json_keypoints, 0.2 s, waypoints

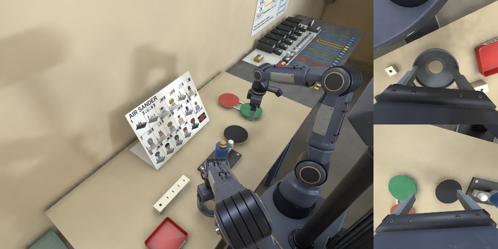R 399 -378 150, 0 0 -100, -30 96 0, 107. L 301 105 83, 0 0 -100, 48 88 0, 89. Base. Camera 89 508 969, 44 -54 -72, -77 -63 -1
{"right": {"points": [399.1, -378.0, 269.8, 418.3, -438.5, 149.7, 380.6, -316.8, 149.9]}, "left": {"points": [301.0, 105.6, 203.3, 326.8, 153.2, 83.2, 274.7, 57.8, 83.4]}, "base": [0.0, 0.0, 0.000]}

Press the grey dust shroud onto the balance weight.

{"right": {"points": [399.3, -378.0, 269.7, 418.5, -438.5, 149.6, 380.8, -316.8, 149.8]}, "left": {"points": [306.6, 96.6, 244.8, 333.4, 146.1, 124.7, 279.2, 46.7, 125.0]}}
